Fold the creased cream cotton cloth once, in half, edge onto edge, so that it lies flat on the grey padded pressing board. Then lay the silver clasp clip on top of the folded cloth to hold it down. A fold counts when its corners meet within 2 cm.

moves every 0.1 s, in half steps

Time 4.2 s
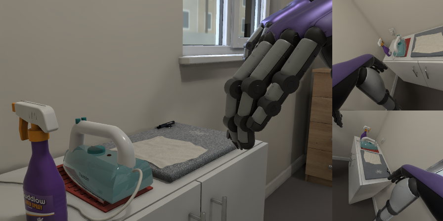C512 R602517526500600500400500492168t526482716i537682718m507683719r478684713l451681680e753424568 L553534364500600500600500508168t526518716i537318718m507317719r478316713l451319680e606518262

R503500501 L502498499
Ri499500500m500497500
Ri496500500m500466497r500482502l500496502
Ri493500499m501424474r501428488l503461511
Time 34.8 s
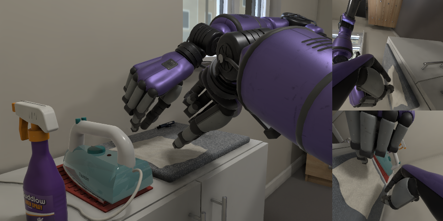C512 R479560472452584524444491418005t526559718i527604720m511576630r482571616l463569604e628485558 L512562438437568537450500414006t526441718i528396720m511423630r483430615l463432604e587540281

R535504526512482518500t500494500i499507500 L530502517507502512500t500506500i499493500e502528487
R532508525512482518500t500497500i499504500 L529502518508502514500t500502500i499496500
R531510522515480519500t500493500i499507500 L526504518508502514500t500506500i499492500
R529512518515480519500t500497500i499504500 L525508516509502511500t500503500i499496500
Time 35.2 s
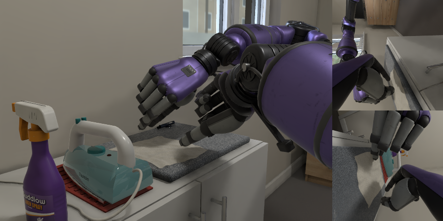C512 R485560477435572524458491410014t526553717i527610719m511577630r482571616l463569604e638492569 L517562442430559540450499414014t526446718i527390719m511423630r483430616l463432604e587542277

R529514518515482519500t501494500i500507500 L523508517509502511500t501506500i500493500m500501500
R526514518515482519500 L521510518507502512500i500495500
R524516514514484517500t500497500 L520510516507502512500
R520518512512484518500 L518512515507502512500e504534495
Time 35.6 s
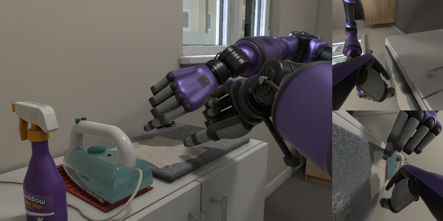C512 R489561480421557521471496404023t526547717i527616719m511577630r482571616l463569604e646502577 L521563446425550543450500414022t526452718i527384719m511424630r483430616l463432604e588547275

R517520509511486515500 L515512515508502510500t500501500i499499500
R517518509509488511500 L514510513505502509500
R513514507506492506500 L510514510
R507512505 L509510511
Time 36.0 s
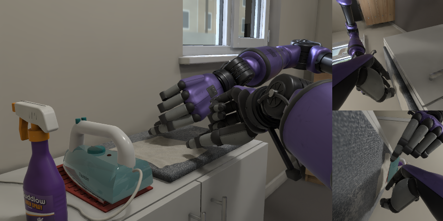C512 R492565481413547517481500402023t526547717i527616719m511577630r482571616l463569604e651510582 L523566449422544545449500414023t526453718i527384719m511424630r483430616l463432604e588552275

R505508504 L509508511
R505508502 L507506508500500500500
R505506502 L506506506
R504506500 L506506506
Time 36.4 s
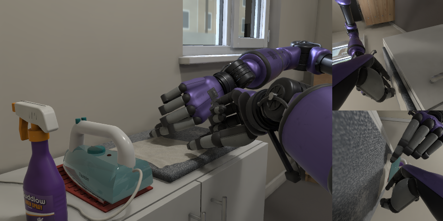C512 R493567482414547517480500402023t526547717i527616719m511577630r482571616l463569604e652510582 L524567451422544545449500414023t526453718i527384719m511424630r483430616l463432604e588553276

R504502500 L505502504
hold
hold
hold
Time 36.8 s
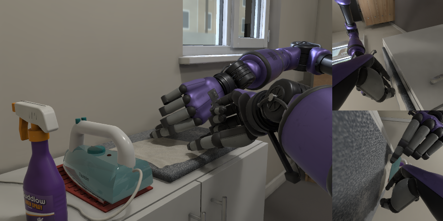C512 R493567482414548517480500402023t526547717i527616719m511577630r482571616l463569604e652511583 L524568451423544546449500414023t526453718i527384719m511424630r483430616l463432604e588553277

R502498499
hold
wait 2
L505500502
hold
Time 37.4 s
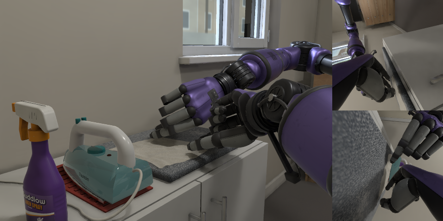C512 R493568482414548517480500402023t526547717i527616719m511577630r482571616l463569604e651511582 L524568451423544546449500414023t526453718i527384719m511424630r483430616l463432604e588554277

hold
hold
R503498501 L503498501
R503502501 L502502499
R503504501 L500506500
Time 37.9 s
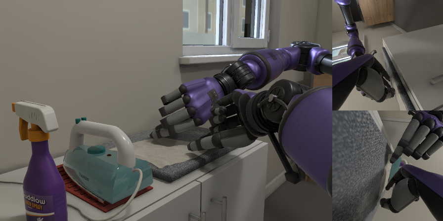C512 R493568482414548517480500402023t526547717i527616719m511577630r482571616l463569604e651511583 L524568451423544546449500414023t526453718i527384719m511424630r483430616l463432604e588554277

R503506501 L500508500
R503504501 L501508502
R501504502 L503506501
R501504502 L502506499
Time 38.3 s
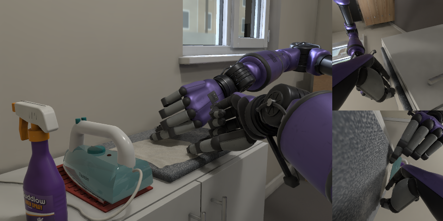C512 R493569482414548517480500402023t526547717i527616719m511577630r482571616l463569604e651512583 L523570452423544546449500414023t526453718i527384719m511424630r483430616l463432604e588555277

R503506501 L502506499
R503506501e476504490 L502508499
R503506501 L502508499
L502508499
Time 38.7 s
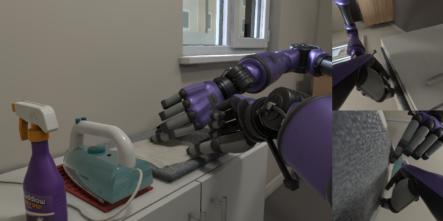C512 R493571482414548517480500402023t526547717i527616719m511577630r482571616l463569604e651513583 L523572451422543546449500414023t525452717i526384719m511424630r483430616l463432604e588556277

R503498501 L502498499500500500500
L503498501
Ri499500500 Lt502501500
Rt501500500
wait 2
Rt501499501 Lt502500501
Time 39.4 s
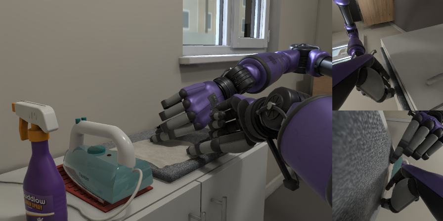C512 R493571482414548517480500402023t526547718i526616719m511577630r482571616l463569604e651513583 L523571451422543546449500414023t525453718i526384719m511424630r483430616l463432604e588556277

hold
R500500500 Lt503500501
R500502500t502500500 L503502501
Rt502500500
Lt503501500
R501502502t502502500i500499500 Lt503499499
Lt502499499i500501500
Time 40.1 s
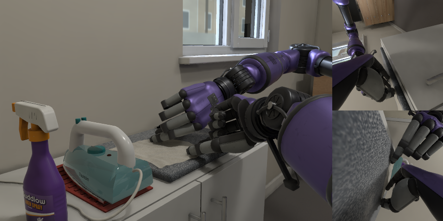C512 R493571482414547517480500402023t525547718i526616719m511576630r482571616l463569604e651513583 L523571451422543546449500414023t526453718i526384719m511424630r483430616l463432604e588556277

Lt501497500
Rt502502499 Lt501494499i500504499m500500498r500500498l500500498
Rt502503499 Lt502489498i501508498m500501494r500500495l501499495
Ri500498500 L503502501t502489498i501510498r500500495
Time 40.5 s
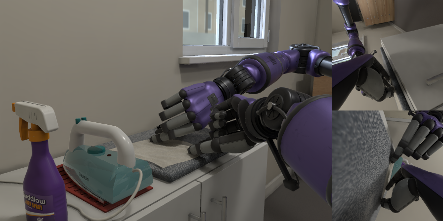C512 R493571482414547517481500402022t526548717i526616719m511576630r482571616l463569604e651513583 L523571451422543546449500414012t526445716i527390718m511424626r483430612l463431601e588556277

Lt501494499i500505499m500500494r500500495l501499496
Rt501503499i500496499 Lt501493499i500506499m500500494r500499495l501499496
Rt501510498i501489497m500500495r500500496l500500497 Lt501496500i500503500m500500494r500499495l501499496
Rt502515497i503484496m500499494r500500495l501501496 Lt501499500i500501500m500500495r500499495l500499496
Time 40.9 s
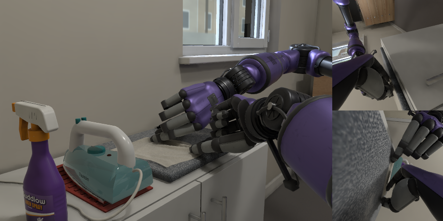C512 R493571482414547517481500402012t526555716i527609718m511576626r482571613l463569602e651513583 L523572451422543546449500414003t526439716i528395718m511424619r483429606l463430595e588557277

Rt502514497i502485496m500499494r500500495l501501496 Lt501502501i500498501m500500496
Rt502513496i502486496m500500494r500500495l501501496 Lm500500498
Rt501507498i501491498m500500494r500501495l501501496 Lt500504501i499497501m500500504r500501503l501501503
Rm500500495r500501495l501501496 Lt501506501i499495501m499500509r500504506l500501506
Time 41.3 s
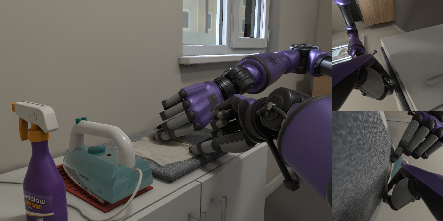C512 R493571481414547517481500402000t528569712i529596715m512575618r483571607l463570596e651514583 L523571451422543546449500414007t526442717i527393718m512424619r483430606l463430596e588557277

Rt500501501m500500495r500501495l500501496 Lt501504501i499496501m499500513r499500510l500502510
Rt500500501i500499500m500500495r500501495l500501496 L503502501t501500501i500499501m499499509r499499508
Rt500498502i500501501m500501495r500501495l500501496 Lt501494499i500504499m500499501r500498502l501500501
Rt499496502i499503502r499501496l500501497 Lt502490498i501508498m500501494r500499495l501499496
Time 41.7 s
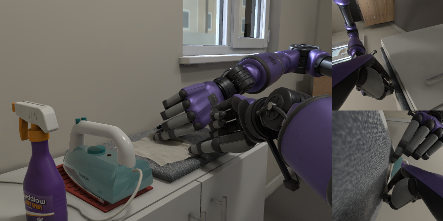C512 R493571481414547517481500402000t527569714i529596715m512576613r483572601l463572591e651514583 L523571451422543546449500414009t525443717i527391719m511424629r483430614l463431603e588557277

Rt500493503i499506503m500501497r499501497l500501497 Lm500501494
Rt500494502i499506502m499500500r500501499l500500499 Lt502491498i502509498m500500494r500500495l501499496
Rt500494501i499507502m499500504r500497504l502498506 Li501506498m500500494r500499495l501499496
Rt500494501i499508502m499499511r500498510l502496513 Lt501497499i500504499m500500495r500499495l501499496
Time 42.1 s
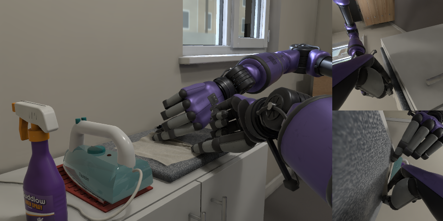C512 R493571482414547517481500402002t526561716i528601718m511576614r483570602l463571593e651514583 L523571451422543546449500414000t527431715i529402716m511424619r483429606l463429596e588557277

Rt500495501i499507502l501497511 Lt500501501i499499501m500500495r500499495l500499496
Rt500496502i499506502m500497509r500500505l500499506 Lt500504502i499496502m500500495r500499495l500499496
Rt500497501m500498507r500500504l500500503 Lt500504502m500499495l500499496
Ri499504501m500500504r500500504l500500503 Lt500504501i499496501m500499498r499497499l500500499
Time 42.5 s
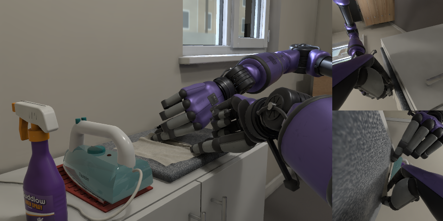C512 R493571482414547517480500402008t526556718i527606719m511573626r483570611l463568603e651514583 L523571451422543546449500414000t526435716i528401717m512423613r483428601l462428591e588557277

Rt501499500i499504501m500501503r500500504 Lm500500502r499499502l501501502
Rm500502503r500500504 Li499496502m500501505r499500505l501502504
Lm499501506r500501505l501501504
Rm499502502 Lt501502501i500497501m499500506r500501505l501501504
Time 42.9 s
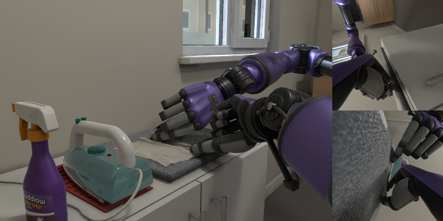C512 R493571482414547517480500402010t526556718i527608720m511575629r483570616l462569605e651514583 L523571451422543546449500414000t526436716i528398719m511424619r483428606l463430596e588557277

Rm499501502 Lm500500506r500501505l501501504
Rt501500500 Lm500500506r500501505l500501504
Ri499501500 Lm500500505r500501504l500501504
Ri500501500 Li499498501r500500503
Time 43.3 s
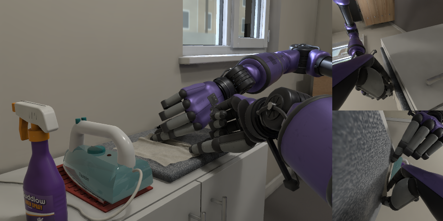C512 R493571482414547517480500402010t526556718i527608720m511576630r483570616l463569605e651514583 L523571451422543546449500414001t526438717i528397719m511424626r483430612l463431602e588557277

Lm500500502
Rt502501500
hold
Ri500499500
Rt501504499i501496499m500500499r500500499l501500499 Lr500500501l500500501
Rt501509498i501491498m500500495r500501496l501500496 Lt501502500m499500501
Rt501514496i502486496m500499494r500500495l501501495 Lt501503500i500498500m499500502r500501502l500500502
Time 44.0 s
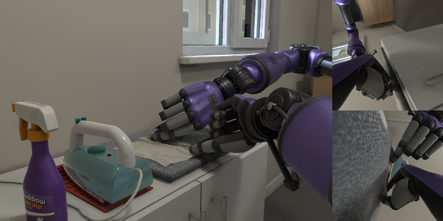C512 R493571482414547517480500402002t527562716i528604719m511576627r483571613l463569602e651514583 L523571451422543546449500414002t526439717i527397719m511424628r483429614l462432603e588557277

Ri502487496m500500494r500500495l501501496 Lt501504500
Rt501509498i502489497m500500494r500500495l501501496 Lt501501501i500499501r500500501
Rt501509497i502489496m500500494r500501495l501501496 Li500499500
Rt501509498i502490497m500500495r500501495l500501496 Lt501495499i500504499m500500498r500499498l501500498
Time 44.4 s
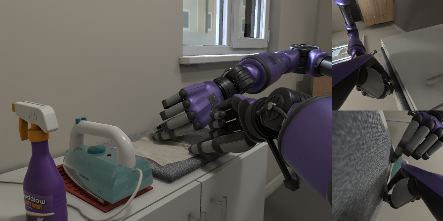C512 R493571481414547517481500402000t527570714i529596717m511576619r483571607l464570596e651514583 L523571451422543546449500414004t526440718i528397719m511424630r483430615l462432604e588557277

Rt500506498i501492497m500500495r500501495l500501496 Lt501490497i501509497m501501494r500500495l501499495
Rm500500495r499501495l500501496 Lt501490497r500500495
Ri501491498m500500495r499501495l500501496 Lt502489497i502510497m500500494r500500495l501499496
Rt501509497i502488496m500501496r499502497l500501497 Lt502488496i502512496m500500494r500499495l501499496
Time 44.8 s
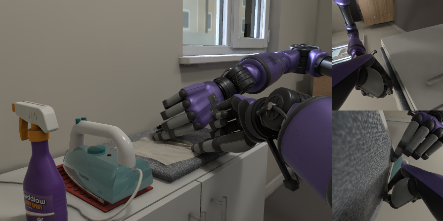C512 R493571481414547517481500402000t527570714i529595717m511577613r482572600l462572591e651514583 L523571451422543546449500414000t527430715i529405717m511424622r483429609l463430598e588557277

Rt502515495i503483494m500502497r500502498l500501498 Lt502484495i503517494m500500494r500499495l501499496
Rt501517494i503482493m500502498r500503498 Lt502483494i503518493m500500495r500499495l500499496
Rt501518494i503481493m500501498 Lt502481494i503519493m500500495r500499495l500499496
Rt502518494 Lt502481493i503520492m500500495r500499495l500499496
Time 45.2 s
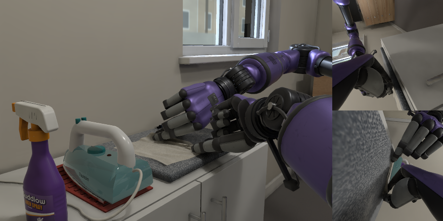C512 R493571481414547517481500402000t527570715i529595717m511579610r483575598l462573589e651514583 L524571451422543546449500414000t527429715i529405717m512424615r483428602l463429593e588557277

Rr499501499 Lm500499495r499499496l500499496
Rt502519493i504480492 Lt503480493i504521492r499498497l500499497
Lm500498497l500499498
Lr500497498l500499499
Lt502480493i503522492
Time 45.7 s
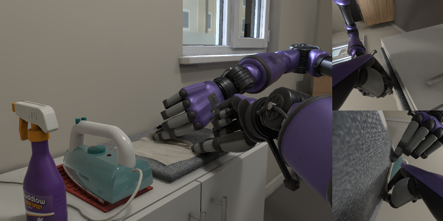C512 R493571481414547517481500402000t528570715i530595717m511579610r482575598l462573589e651513583 L524571451422543546449500414000t527429715i529405718m512421610r483425598l461427589e588557277

hold
Lt502479492
Lt502478492i504522491
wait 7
R499502503 L500500500500500500500
R499498503501502497500 L500498500502500499500
R498494501503502496500 L499494498501500497500
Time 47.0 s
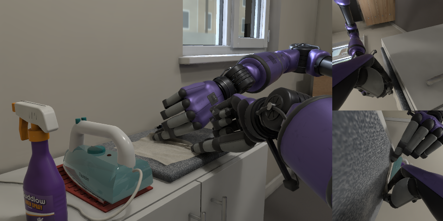C512 R493571482414548517480500402000t528570715i530595717m511579610r482575598l462573589e651513583 L523571451423544546449501414000t527430716i529405718m512421610r483425598l461427589e588557277

R497490499 L501490497501500497500
R499486498503500498500t501517494i502482493 L501486497503500498500t502481493i503520492
R501486497504500495500t500513496i501486495m500500499r500501499l500501499 L501486497503500498500t502484495i503516494r499499499
R499482498t501514495i502484494 L500486496503500498500
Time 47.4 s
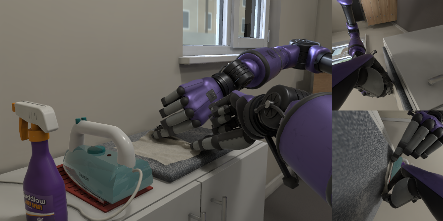C512 R492568481415549518480503402000t527570715i529595718m512579609r482575598l461574589e650508581 L523569451424544547449504414000t527430716i529405718m512421610r482424598l461426589e588556276

R497482499503500498500t501517494i503481493 L500484496503500498500i503517494
R499486498503500498500t502519493i504480492 L500484496503500496500t502483494i503518493
R498486497503500496500t502520493i504479492m500500501 L498484497503500496500t502482494i503519493
R500484496503502496500 L499486498t502481493
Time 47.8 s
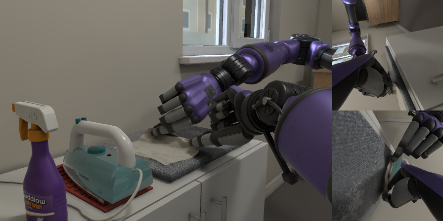C512 R491566481416550519481505402000t528570715i530595718m512579609r482576598l461574588e649503579 L522566450425545548449506414000t527430716i529405718m512421610r482424597l461426589e588555275

R499484498503502496500 L501488497502500499500i503520492
R499490498t501521493 L502490499502500499500t502480493i503521492
R499490498502500499500 L502492499503500498500t502479493
Ri503478491 L503494501t502479492i504522491
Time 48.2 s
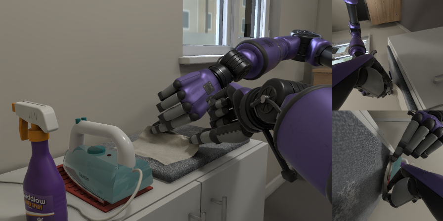C512 R491564480417552520480507402000t528571716i529595718m512579610r482576598l461574588e648499577 L522564450426545549449509414000t527430716i529405718m512421610r482424597l461426589e588555275

Ri503477491 Lt502478492i504523491
Rt502521492 Lt502477492
Li504524490
hold
